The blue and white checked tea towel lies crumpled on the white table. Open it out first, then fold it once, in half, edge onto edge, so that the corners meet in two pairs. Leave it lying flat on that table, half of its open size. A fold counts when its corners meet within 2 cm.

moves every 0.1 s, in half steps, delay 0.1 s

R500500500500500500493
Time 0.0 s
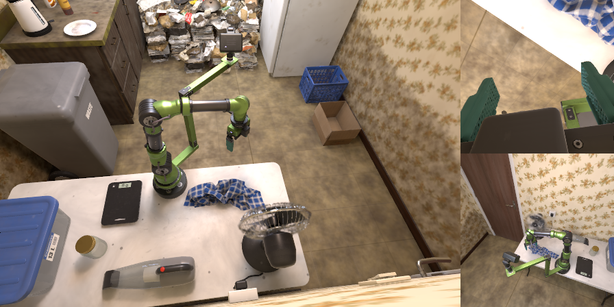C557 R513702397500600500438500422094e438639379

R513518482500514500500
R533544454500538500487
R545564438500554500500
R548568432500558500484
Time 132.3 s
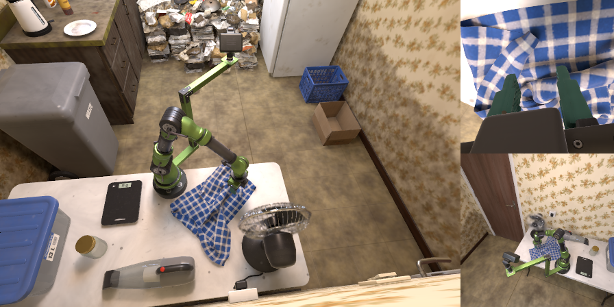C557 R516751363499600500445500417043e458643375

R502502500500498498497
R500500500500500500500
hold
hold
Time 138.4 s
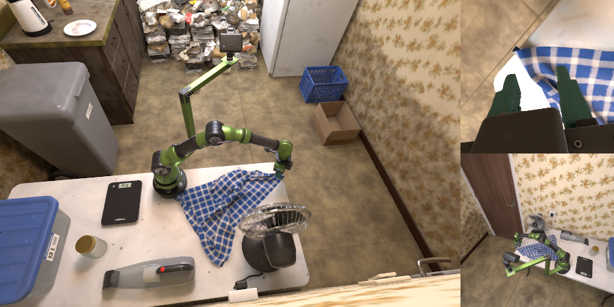C557 R570748385511599500450506414043e491667382

R441434506499500520500
R461460505
R486486502
hold
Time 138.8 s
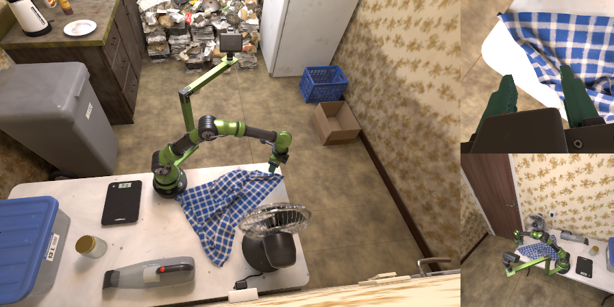C557 R560737386501600500449501414050e484660383

hold
hold
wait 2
R465480491502486502500
R430460482501474504497
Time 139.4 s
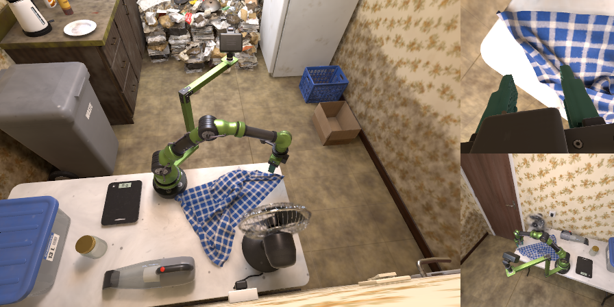C557 R557736386500600500453500412050e482659382

R414448478501470504500
R412450478501470506500
R412450478501470506500
R412450478499470506500
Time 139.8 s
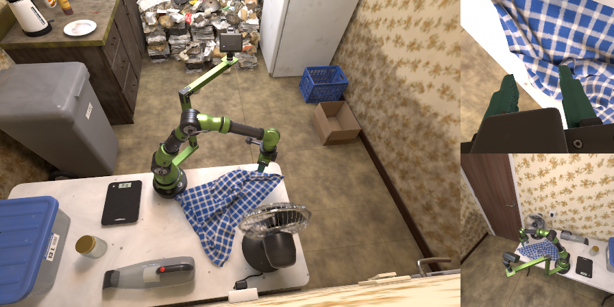C557 R541727381497600501470500404047e470649379

R412450478499470506500
R412450478501470508500
R412450478501468508500
R418454481501470506497
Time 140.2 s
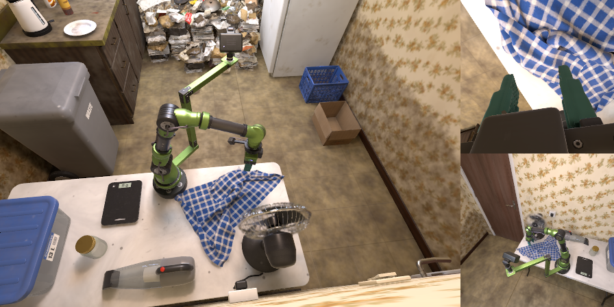C557 R521715376493600500495500400047e449640377

R449470487501482504500
R480488495
hold
hold
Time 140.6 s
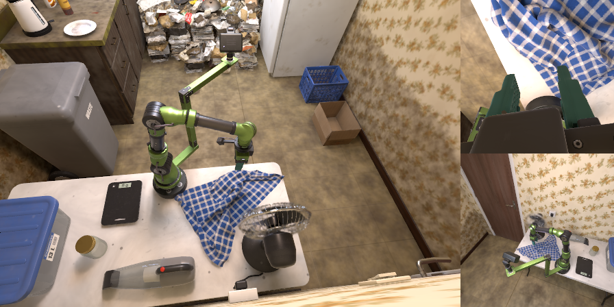C557 R514711375491600500503500400044e443639377

hold
hold
R486506486498526502500
R472512472495552503500
R464514467495562505500
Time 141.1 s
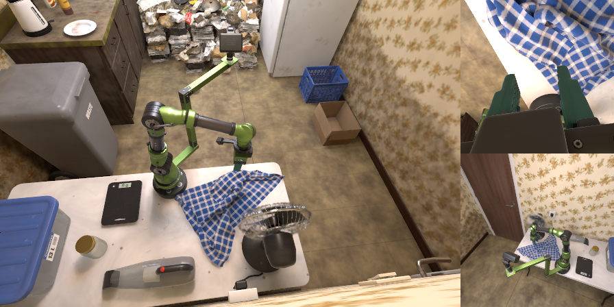C557 R511712372490600500485499401044e441639376

R464514469495562505500
R464514467497564506500
R464514467497564506500
R464514469495562505500
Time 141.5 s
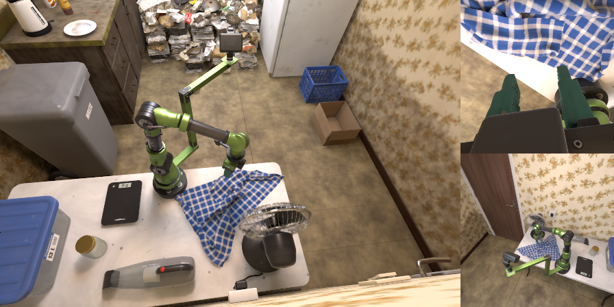C557 R505715365487599503447496416044e438639376

R464514469495562505500
R464514469495562503500
R464516469495562503500
R464518471495562505500
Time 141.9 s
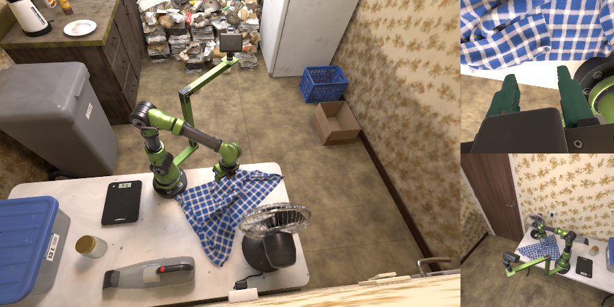C557 R496718358486599506412491454044e433638376

R463518473495562505500
R461520474497564506500
R461522476497562506500
R461524478495562509500
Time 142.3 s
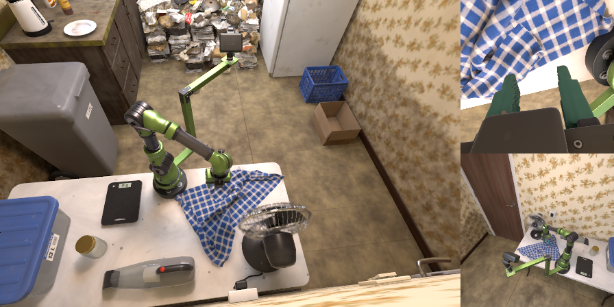C557 R489722353486599510401487493044e430638376

R461524478492560513500
R458526480491558519500
R456528482493558521500
R454530484493558523500
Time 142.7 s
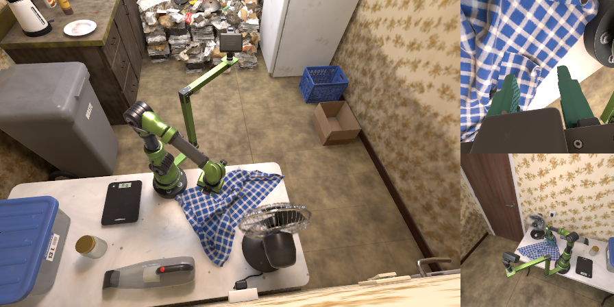C557 R480728349480597512410477536044e430638376

R454530486493558523500
R453530488493558523500
R455532488493558523497
R455534490493558523500
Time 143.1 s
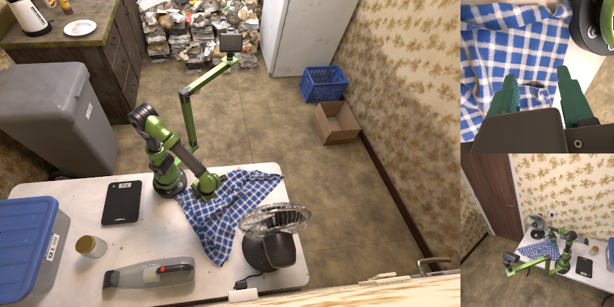C557 R470734346470594518438467571044e434638374

R455536492493558523500
R455536492493558523500
R455536492491558523500
R455536492491558523500
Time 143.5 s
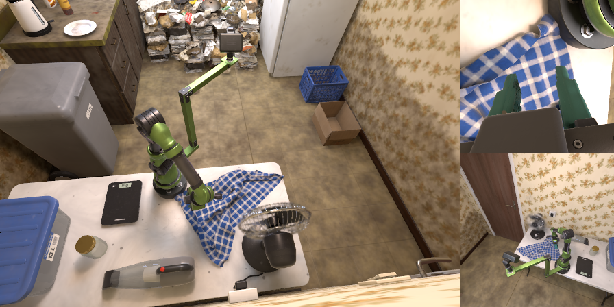C557 R460742344464589528481464591041e440639370

R457534492493558523500
R457534492493558523500e540512473
R459532492493552521500
R474520496494532513500
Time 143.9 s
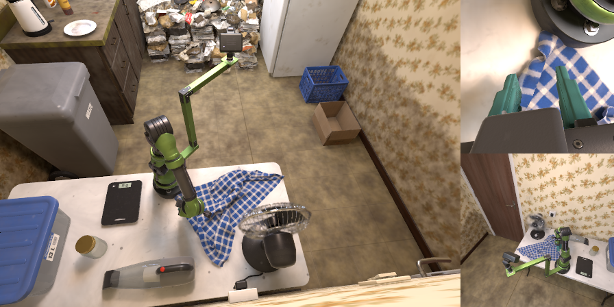C557 R450750342463584540531471590041e449642363

R492508499497512506500
hold
hold
R507510511490506503500
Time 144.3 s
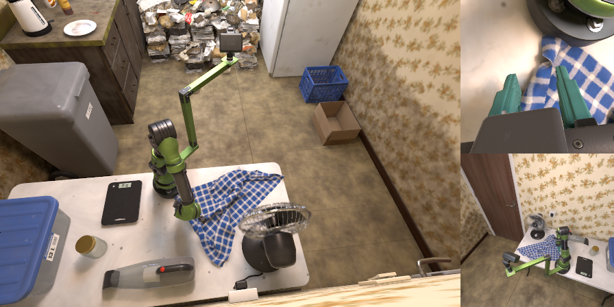C557 R449751342463584541537473589041e450642362

R511522522481514507500
R511528524477516509500
R507528521479516509500
R499532520485510506500
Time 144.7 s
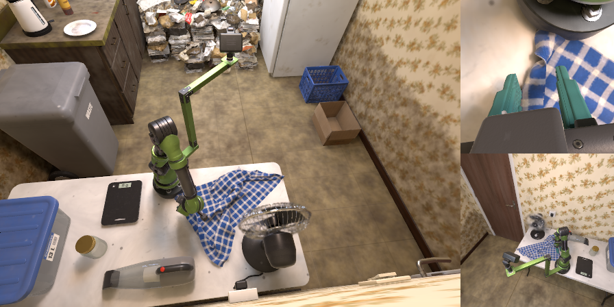C557 R451756346462587533546487588041e450642364

R491536519
R486538516
R486536514
R491522509
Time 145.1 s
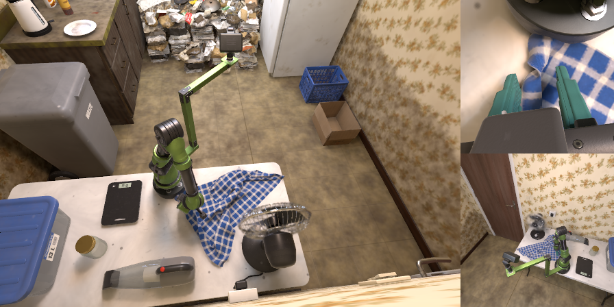C557 R448765350462587530549492587041e456644363

hold
hold
R500500498500500500460
hold
R500500500
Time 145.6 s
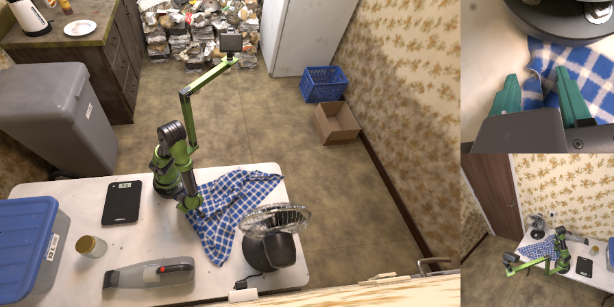C557 R448765350462587530549492587041e457644362

hold
hold
hold
hold
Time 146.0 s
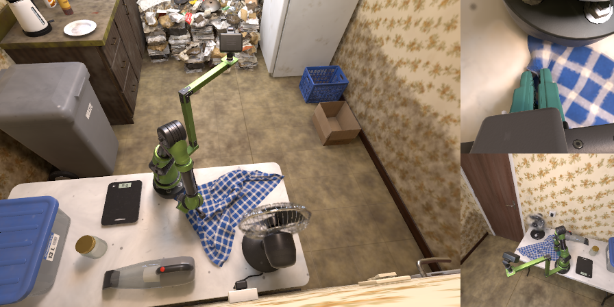C557 R448765350462587530549492587002e457644362

hold
R498498498
R490484486
R481470475
R486476482
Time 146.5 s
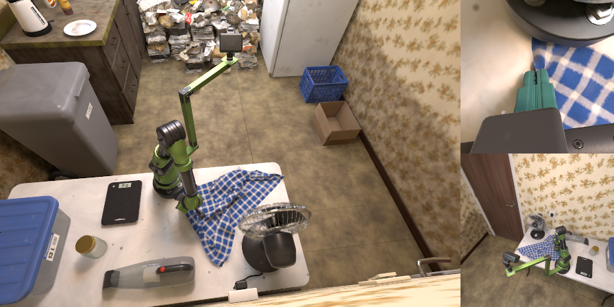C557 R447764349462587530549492587002e455644363

R495490493
hold
hold
hold
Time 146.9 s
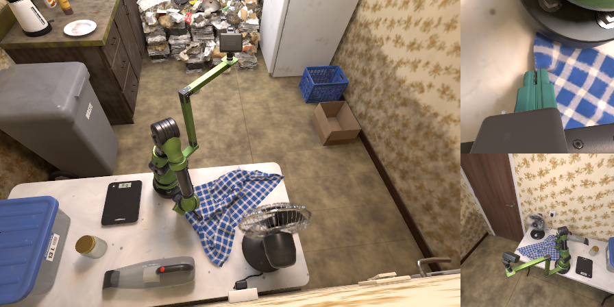C557 R445761347462587530549492587002e452643364

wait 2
R484484488505506491500
R469468476513514480500
R460462468515516476500
R458466468513514480500
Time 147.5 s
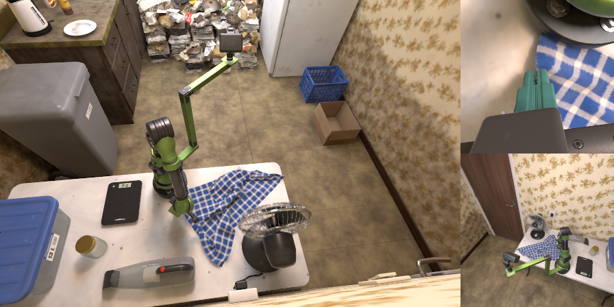C557 R442758344470589535552484584002e446641363

R457476464509514479500
R455484462507516479500
R451492459505516480500
R451496457502514482500
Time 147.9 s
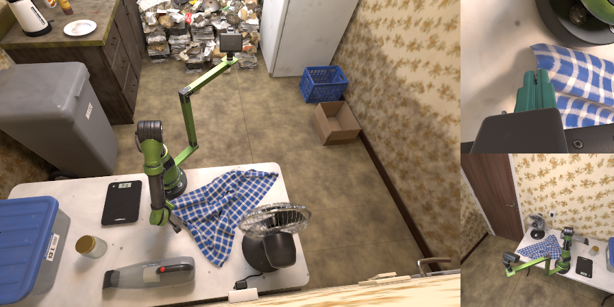C557 R432752336492589545558467575002e441641358

R451500457500512482500
R455500460500512482500
R471500474500508488500
hold
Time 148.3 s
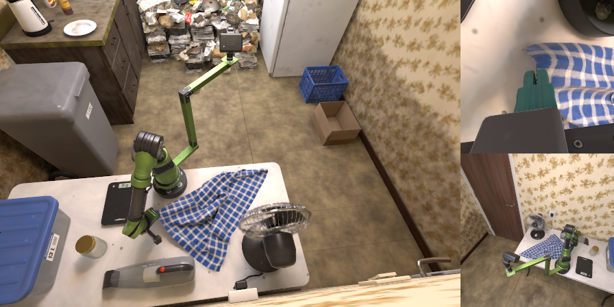C557 R423752328506588546560459569002e441644350

hold
hold
hold
hold
hold
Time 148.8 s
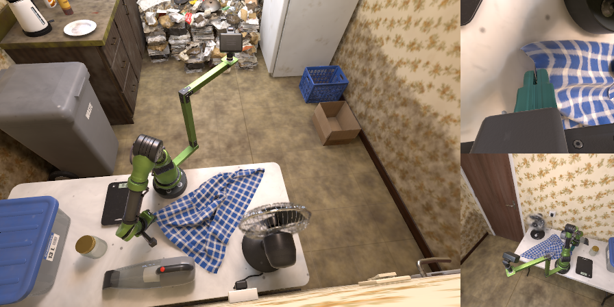C557 R422752326508588546560459569002e441645348

hold
R496524501
R492548503500496498500
R492560503
R492554503500496498500
R494534503
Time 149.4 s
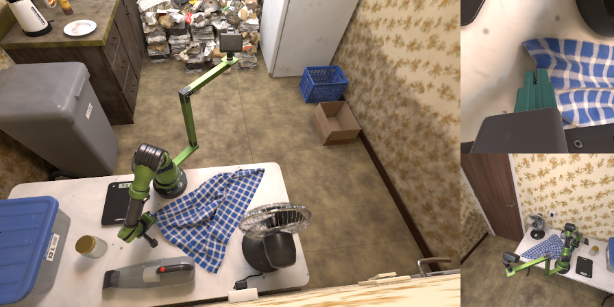C557 R420760327508588547558458569002e443649340

hold
hold
hold
hold
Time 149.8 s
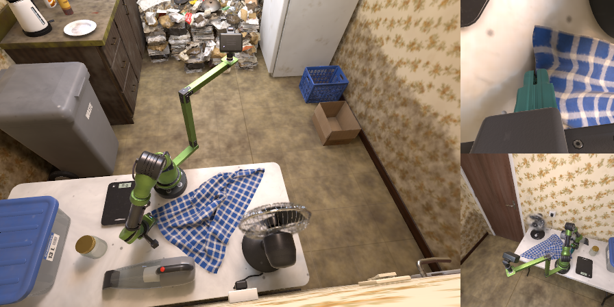C557 R420764327508588547557457570002e443651337

R499498496500500500528
R497490492
R498462484
R505432476498498500528
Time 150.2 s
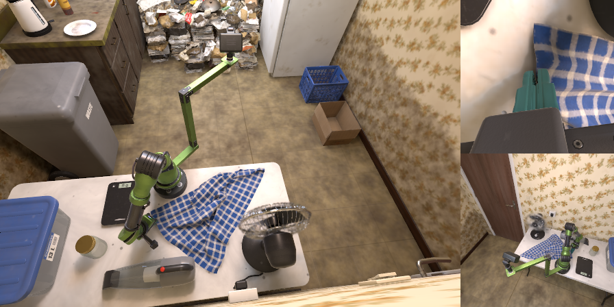C557 R419761325508588546557458570018e443650339

R515426476494496501500
R525432481488492500503
R534440485482488502500
R540444487478484501503
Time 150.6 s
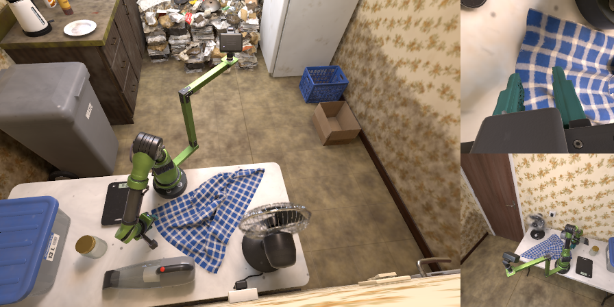C557 R424746321505592539553465577034e439642355

R546444488476484501500
R546444486474484500503
R546444486474484500500
R544448488476484501500
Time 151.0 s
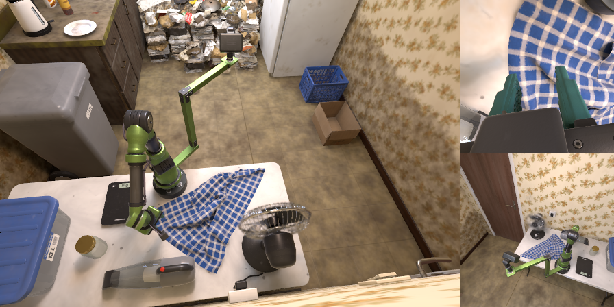C557 R432735318501597523545479587040e431639369

R529468494486490502500
hold
hold
R500500500
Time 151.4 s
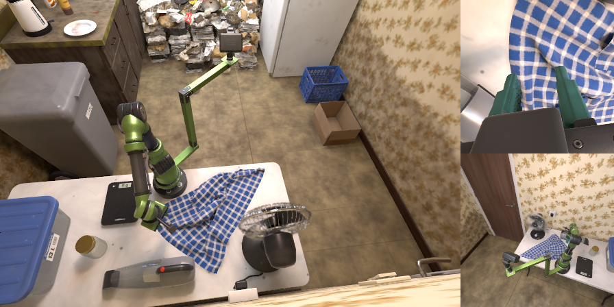C557 R437730317499599514540488591040e424638378

R504502503
R530512516499504504500
R560524530499508508500
R575528539500510512500
R575530541500512512500
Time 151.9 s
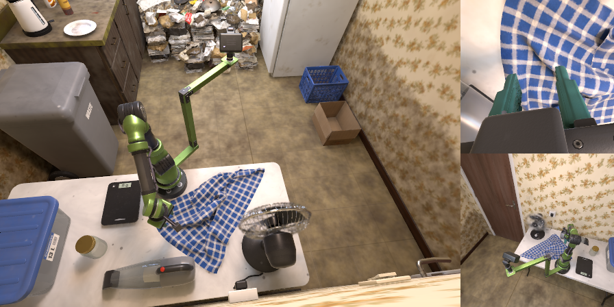C557 R446733322496599514544490589040e425638377

R575528541501512510500
R575528539499512510500
R577528539498512512500
R575530539500512512500
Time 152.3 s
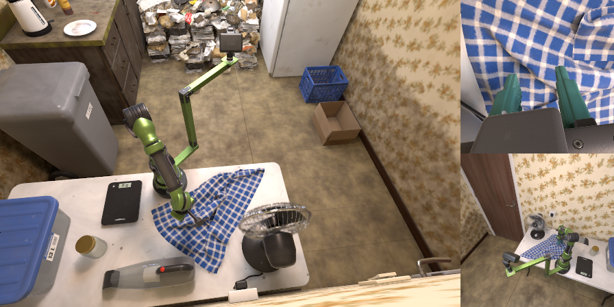C557 R460738329489598514551494586040e430638374

R575528539501512510500
R570526538499510508500
R545516524499506506500
hold
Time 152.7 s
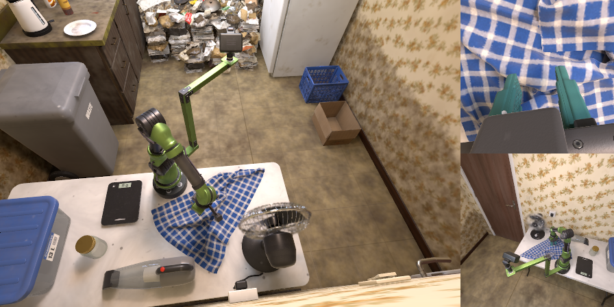C557 R477745338481597515558499581040e443640369

R502500500
hold
hold
hold
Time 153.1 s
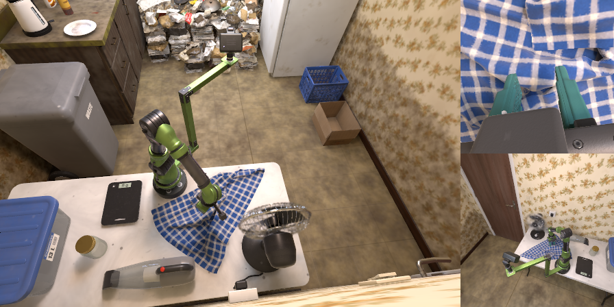C557 R478745339481597515559499581040e443640369

hold
R498500498
hold
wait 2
R495504507508478497500
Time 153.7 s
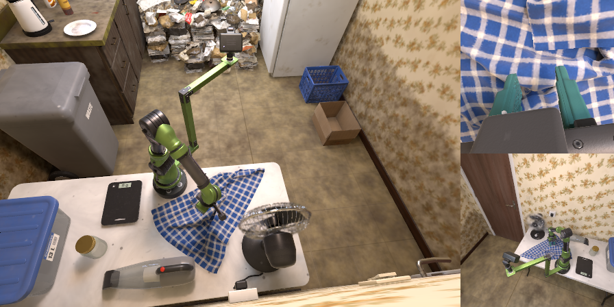C557 R477745338481597515559499581040e443640369

R488510516515456492500
R483512520519444491500
R483512518519444493500
R484512516519444493500
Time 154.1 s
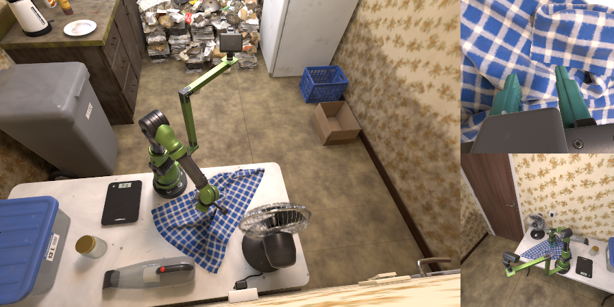C557 R474747342479596520526486596040e443640368

R483512518519444493500
R481510518519444493500
R481510518519444493500
R483512518519444493500
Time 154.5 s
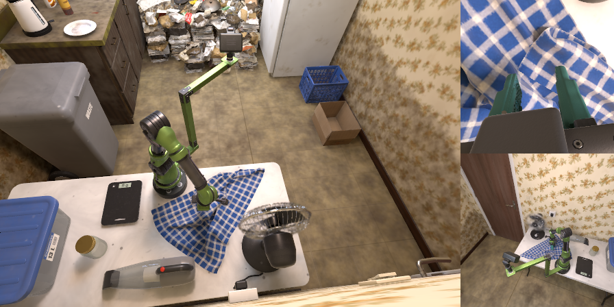C557 R471750345476594524489473596040e444640368

R483512518519444493497
R484512516519444493500
R484512514519444493500
R484514514519444493497
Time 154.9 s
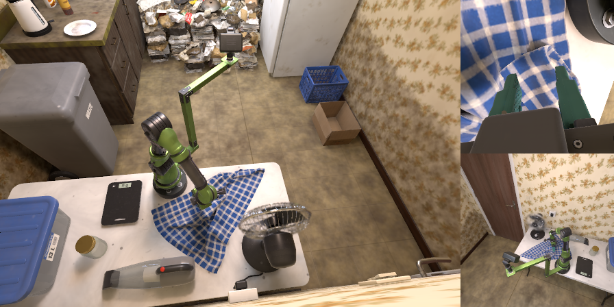C557 R467753349470592526447461575037e446641366

R484516514517448492500
R482526516511468495500
R479538517
R482544516
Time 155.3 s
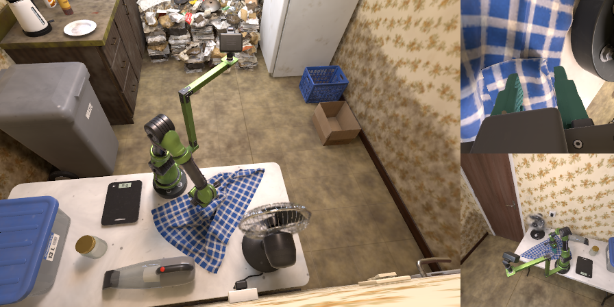C557 R463758352466590526429457556037e449642364

R484542514500500500463
R489526509
hold
R500500500
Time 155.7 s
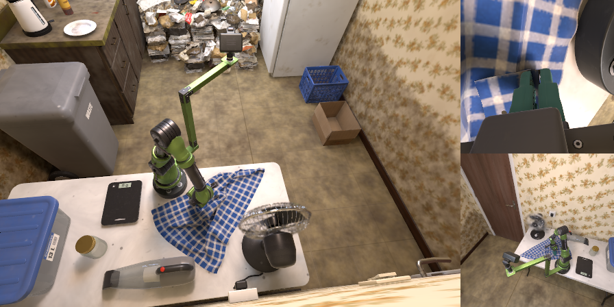C557 R461764354466590526429457556003e452643362

hold
hold
R502496500
R505478505
R511460510
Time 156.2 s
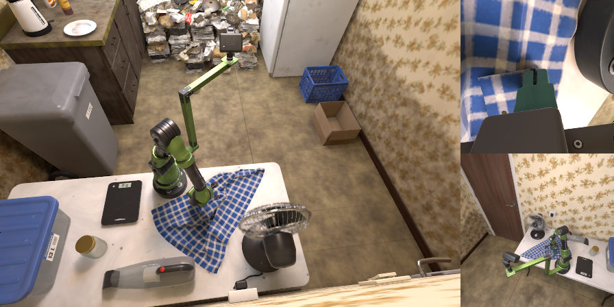C557 R461763354466590526429457556002e452643362

R513450512
R513452510
R509468507
hold
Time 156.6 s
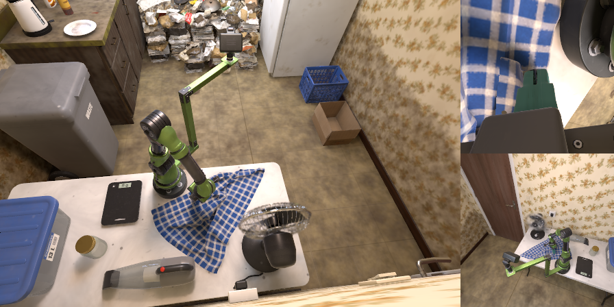C557 R464753356467591526429458556002e444640368

hold
hold
hold
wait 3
R517470523499488494500
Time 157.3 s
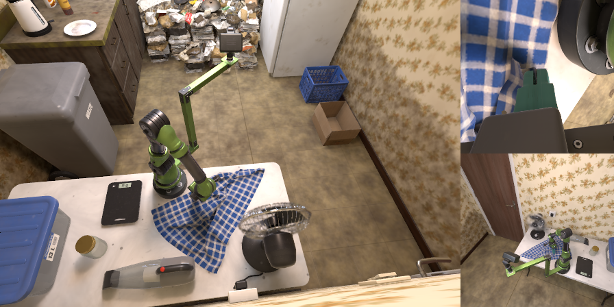C557 R464753357466591526429457556002e443640369

R532438545500474488500
R537422555500468486500
R537424557500468488500
R538432564500468488500
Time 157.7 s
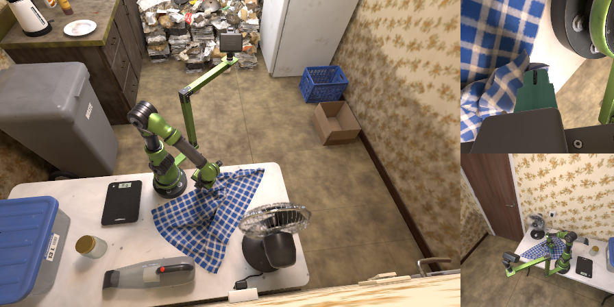C557 R470740366470593519417464543002e433638376

R539438572500464486500
R540446578499458480500
R541454582497452475500
R543464585495450475500
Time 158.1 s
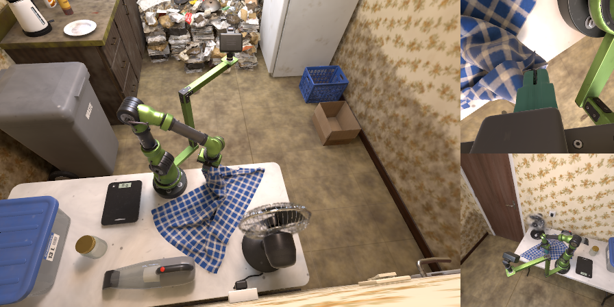C557 R478728381478597510404476517002e422639381

R542472589496450473500
R540480592498450473500
R540490594498450473500
R537504596498452482500
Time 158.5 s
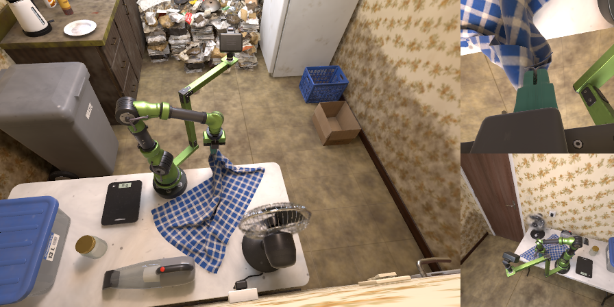C557 R487722400494600501402494481002e419639381

R533516597501456492500
R529530595502458498500
R526542590500460500500
R523552586500460500500
